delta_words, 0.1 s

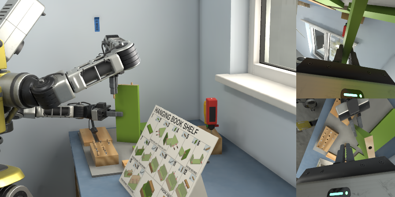R -156 358 1758, -1 100 0, 45 1 89, 6. L -133 472 1814, 95 -2 -31, 31 0 95, 18. Base. Camera 613, -1 22 98, 100 3 0

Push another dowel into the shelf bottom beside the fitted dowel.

R right 15 up 41 away 29 tipaway 0 close 6 L down 2 tipaway 0 close 18 B500500500
